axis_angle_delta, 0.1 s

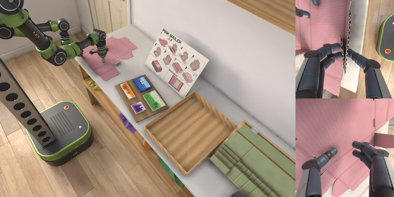R 521 -41 31, 17 50 -85, 26 81 52, 34, tips 0 -25 145, 12 25 146, -12 25 146. L 396 77 38, 40 -30 -87, -91 2 -42, 8, tips 0 10 144, 12 -18 145, -12 -12 146. Base. Camera 9 -1153 1089, 40 45 -80, 77 -63 4

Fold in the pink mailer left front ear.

right position: -0.4 -0.1 -1.2; rotation: 0.78 0.62 0.11 0.6; gripper: 6.1; thumb: 0.0 -2.8 0.2; index: 0.0 0.0 0.0; middle: 0.0 0.0 0.0
left position: 0.8 2.1 0.1; rotation: 0.21 0.43 0.88 0.1; gripper: 1.8; thumb: 0.0 0.5 0.1; index: 0.0 -0.7 0.1; middle: 0.0 -0.6 0.1
base: 0.0 0.0 0.0
